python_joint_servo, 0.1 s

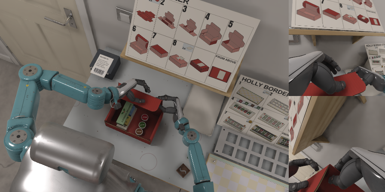R joints 28 42 -42 100 136 -18 1, 492 -79 1041, -4 100 0, 100 4 -2, 3, tips 13 25 125, 20 43 123, 3 44 124. L joints 76 35 -84 127 19 -60 118, 462 -30 1092, 16 -71 -69, -98 -4 -18, 32, tips 15 -24 124, 21 -70 125, 4 -72 126. Torso joints 360. Base. Camera 9 -245 2281, 35 17 -92, 44 -90 0
right.servo_j([0.486, 0.741, -0.738, 1.746, 2.379, -0.316, 0.011])
right.gripper.move(0.003)
right.move_thumb(0.013, 0.025, 0.125)
right.move_index(0.020, 0.043, 0.123)
right.move_middle(0.003, 0.044, 0.124)
left.servo_j([1.334, 0.619, -1.465, 2.208, 0.335, -1.041, 2.064])
left.gripper.move(0.032)
left.move_thumb(0.015, -0.024, 0.124)
left.move_index(0.021, -0.070, 0.125)
left.move_middle(0.004, -0.072, 0.126)
torso.move(0.360)
base.move(0.000, 0.000, 0.000)

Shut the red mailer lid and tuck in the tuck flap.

right.servo_j([0.488, 0.748, -0.738, 1.750, 2.379, -0.313, 0.016])
right.gripper.move(0.004)
right.move_thumb(0.013, 0.025, 0.124)
right.move_index(0.020, 0.045, 0.124)
right.move_middle(0.005, 0.046, 0.124)
left.servo_j([1.342, 0.626, -1.445, 2.214, 0.309, -1.026, 2.050])
left.gripper.move(0.049)
left.move_thumb(0.009, -0.011, 0.124)
left.move_index(0.021, -0.074, 0.125)
left.move_middle(0.004, -0.077, 0.126)
